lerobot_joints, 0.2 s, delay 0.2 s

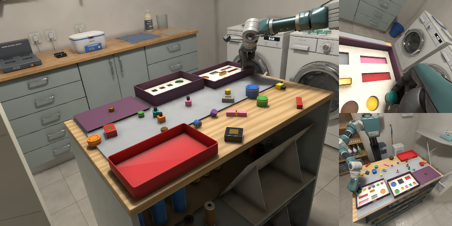R joints 73 31 -83 57 -137 67 -108, 736 -256 40, -1 -1 -100, 81 -59 0, 10, tips 16 29 124, 16 62 125, 7 45 63, -10 42 56, -22 42 51. Torso joints 727. Base. Camera -143 637 449, 79 -42 -45, -51 -85 -10
{"j1.pos": 73.5, "j2.pos": 31.0, "j3.pos": -83.4, "j4.pos": 57.0, "j5.pos": -136.6, "j6.pos": 66.5, "j7.pos": -108.0, "grip.pos": 10, "thumb_x.pos": 15.7, "thumb_y.pos": 28.8, "thumb_z.pos": 124.3, "index_x.pos": 16.2, "index_y.pos": 62.4, "index_z.pos": 125.3, "middle_x.pos": 6.5, "middle_y.pos": 44.9, "middle_z.pos": 62.8, "ring_x.pos": -10.4, "ring_y.pos": 42.1, "ring_z.pos": 56.0, "little_x.pos": -22.1, "little_y.pos": 42.2, "little_z.pos": 50.6, "t1.pos": 727.1, "forward.pos": 0.0, "left.pos": 0.0, "turn_left.pos": 0.0}

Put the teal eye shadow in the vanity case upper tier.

{"j1.pos": 73.5, "j2.pos": 31.1, "j3.pos": -83.4, "j4.pos": 57.1, "j5.pos": -136.7, "j6.pos": 66.6, "j7.pos": -107.9, "grip.pos": 11, "thumb_x.pos": 15.7, "thumb_y.pos": 27.5, "thumb_z.pos": 124.3, "index_x.pos": 16.2, "index_y.pos": 63.5, "index_z.pos": 125.4, "middle_x.pos": 6.5, "middle_y.pos": 44.9, "middle_z.pos": 62.7, "ring_x.pos": -10.6, "ring_y.pos": 42.3, "ring_z.pos": 55.9, "little_x.pos": -21.7, "little_y.pos": 42.2, "little_z.pos": 50.4, "t1.pos": 727.1, "forward.pos": 0.0, "left.pos": 0.0, "turn_left.pos": 0.0}
